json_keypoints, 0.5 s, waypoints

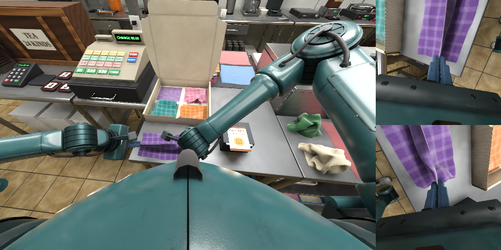R 346 -17 54, 45 -2 -89, 89 -9 45, 2. L 353 205 58, 42 -25 -87, -89 9 -45, 2. Base. Head 0 52. Camera 104 0 498, 62 0 -79, 0 -100 0
{"right": {"points": [291.9, -14.7, 160.5, 336.7, -15.7, 48.7, 356.2, -17.5, 58.6]}, "left": {"points": [302.3, 235.5, 162.2, 343.1, 206.4, 52.7, 362.3, 204.4, 62.5]}, "base": [0.0, 0.0, 0.000], "head": [0.001, 0.908]}

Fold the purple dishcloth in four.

{"right": {"points": [284.0, -13.4, 154.3, 331.8, -14.5, 43.8, 349.4, -16.2, 53.2]}, "left": {"points": [296.7, 235.4, 156.3, 338.0, 206.4, 46.9, 355.8, 204.6, 56.0]}, "base": [-0.2, 0.0, 0.000], "head": [-0.002, 0.906]}
